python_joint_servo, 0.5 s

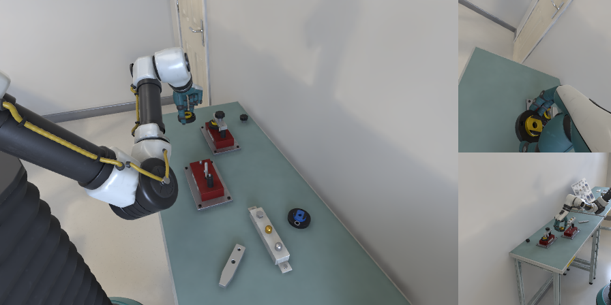R joints 11 32 109 25 -82 15, 485 -379 137, -1 0 -100, 100 -10 -1, 50, tips 15 13 124, 24 77 126, 6 78 126, -10 43 56, -22 42 51. Torso joints 445. Base. Camera -235 -514 548, 79 0 -62, 0 -100 0
arm.servo_j([0.199, 0.554, 1.904, 0.437, -1.430, 0.260])
arm.gripper.move(0.050)
arm.move_thumb(0.015, 0.013, 0.124)
arm.move_index(0.024, 0.077, 0.126)
arm.move_middle(0.006, 0.078, 0.126)
arm.move_ring(-0.010, 0.043, 0.056)
arm.move_little(-0.022, 0.042, 0.051)
torso.move(0.445)
base.move(0.000, 0.000, 0.000)

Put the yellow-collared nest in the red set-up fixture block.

arm.servo_j([0.032, 0.889, 1.922, 0.936, -1.179, -0.014])
arm.gripper.move(0.035)
arm.move_thumb(0.017, 0.039, 0.119)
arm.move_index(0.022, 0.064, 0.124)
arm.move_middle(0.006, 0.065, 0.122)
arm.move_ring(-0.011, 0.043, 0.055)
arm.move_little(-0.021, 0.041, 0.052)
